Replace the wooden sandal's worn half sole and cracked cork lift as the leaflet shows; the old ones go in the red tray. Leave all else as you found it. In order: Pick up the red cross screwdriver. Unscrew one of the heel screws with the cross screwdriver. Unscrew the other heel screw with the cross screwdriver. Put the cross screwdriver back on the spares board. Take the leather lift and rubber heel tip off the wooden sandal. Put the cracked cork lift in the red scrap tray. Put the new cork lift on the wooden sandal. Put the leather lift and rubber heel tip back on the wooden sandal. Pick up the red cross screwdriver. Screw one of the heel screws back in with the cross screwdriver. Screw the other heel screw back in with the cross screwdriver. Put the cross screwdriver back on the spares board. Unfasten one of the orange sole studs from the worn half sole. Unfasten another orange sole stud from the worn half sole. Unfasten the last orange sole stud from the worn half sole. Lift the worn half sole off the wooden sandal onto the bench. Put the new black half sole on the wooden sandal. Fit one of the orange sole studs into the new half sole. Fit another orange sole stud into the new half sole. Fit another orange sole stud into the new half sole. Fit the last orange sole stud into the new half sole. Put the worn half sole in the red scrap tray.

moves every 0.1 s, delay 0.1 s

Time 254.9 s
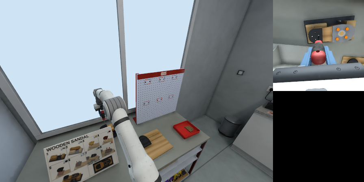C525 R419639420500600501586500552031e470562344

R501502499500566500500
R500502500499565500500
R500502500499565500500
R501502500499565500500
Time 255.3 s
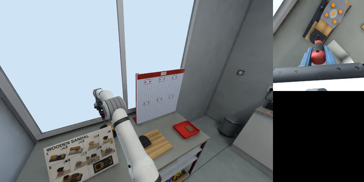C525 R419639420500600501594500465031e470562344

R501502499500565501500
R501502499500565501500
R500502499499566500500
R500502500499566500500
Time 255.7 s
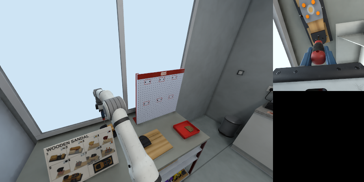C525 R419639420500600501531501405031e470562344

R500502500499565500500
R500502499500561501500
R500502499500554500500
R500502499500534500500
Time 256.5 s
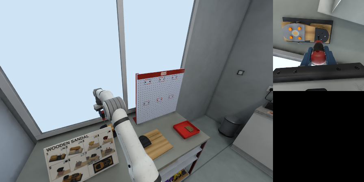C525 R419639420501600500431500428031e470563344

hold
hold
R500497500500498500500
R500493500500493500500
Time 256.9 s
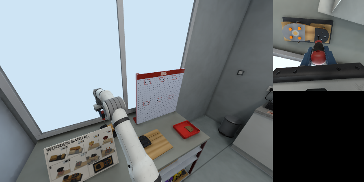C525 R419639420501600500431501427031e470563344

R500493500500477500500
R501496500500459500500
R500499500500446500500
R500499500500439500500
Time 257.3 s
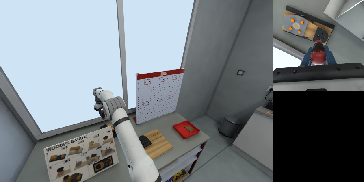C525 R419638420501600500465501406031e470563344

R500499500500436500500
R500499500500436500500
R500499500500436500500
R500499500500436500500
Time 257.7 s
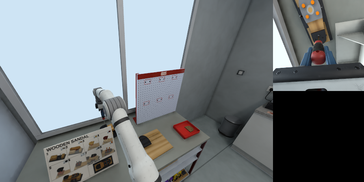C525 R419638420500600501550500413031e470562343

R500499500501436500500
R500500500501436499500
R500500499500435499500
R500500499500435499500
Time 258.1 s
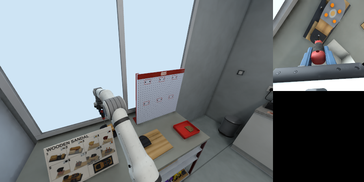C525 R419638420500600501599500484031e470562343

R501499500500436500500
R501499500500436500500
R500499500500435500500
R500500500500435500500
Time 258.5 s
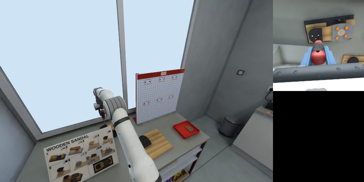C525 R419638420499600500574500568031e470562343

R500499499501436500500
R500499499501436500500
R500499499501435499500
R500500500500436499500
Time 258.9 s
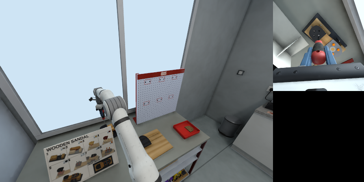C525 R419637420499600500493500600031e470562344

R500500500500441500500
R500500500500449500500
R501502500501468500500
R500505500500487500500
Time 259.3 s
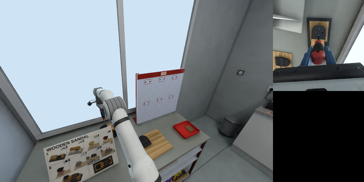C525 R419638420500600499425500567031e470563344

R500506500
R500505500500503500500
R500502499500521500500
R500502499500541500500
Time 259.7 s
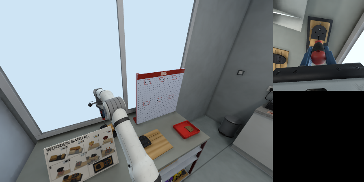C525 R419639420500600499424500565031e470563344

R500502500500556500500
R500502500500562500500
R500502500500564500500
R500502500500564500500
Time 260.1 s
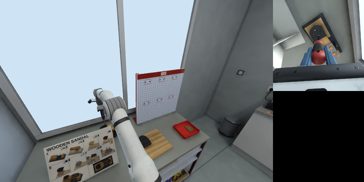C525 R419640420499600500492500600031e470563344

R501502500499565501500
R501502500500565501500
R500502500499565500500
R500502500499565500500
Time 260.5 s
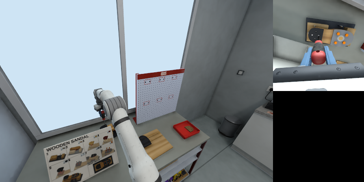C525 R419640420499600501572500569031e470562344

R500502500499565500500
R501502500500565501500
R500502500500565500500
R500502500499565500500
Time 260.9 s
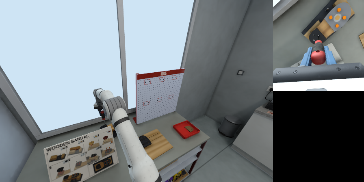C525 R419640420500600501599501486031e470562344

R500502500499565500500
R501502500500565501500
R500502499500565500500
R500502500500565500500
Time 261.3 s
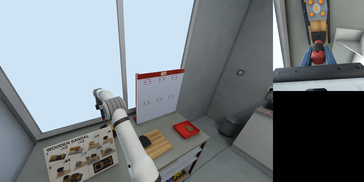C525 R419640420500600501551501414031e470563344

R500502500500565500500
R501502500500564501500
R501502500500561501500
R500501500500554500500
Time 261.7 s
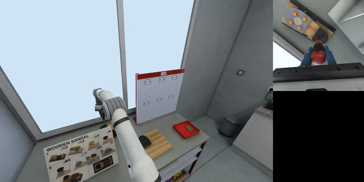C525 R419640420500600500466501406031e470563344

R500497500500532500500
R500493500500507500500
R500493500500480500500
R500496500500460500500
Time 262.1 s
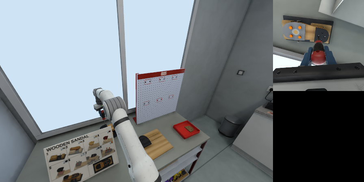C525 R419638420501600500437500423031e470563344

R500499500500446500500
R500499500500439500500
R500499500500436500500
R500499500500436500500
